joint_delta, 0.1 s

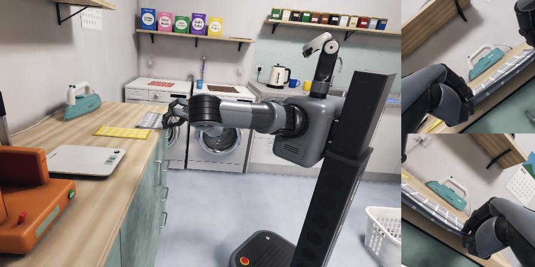R joints 71 22 -74 79 -4 -31 83, 675 210 914, 51 42 -75, 58 47 66, 0, tips 18 44 121, 25 59 124, 6 59 123, -13 56 121. L joints 68 91 -93 137 2 -95 119, 550 335 913, 51 42 -75, -58 -47 -66, 0, tips 17 -43 121, 24 -58 123, 6 -59 124, -13 -55 121. Torso joints 503. Camera -252 971 1282, 63 -68 -36, -71 -70 9

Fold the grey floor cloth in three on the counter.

R490537501560504478497500t501506497i499495498m500497499r500500500 L520496483532509465505500t501495498i499506498m500502499r500500500 T501
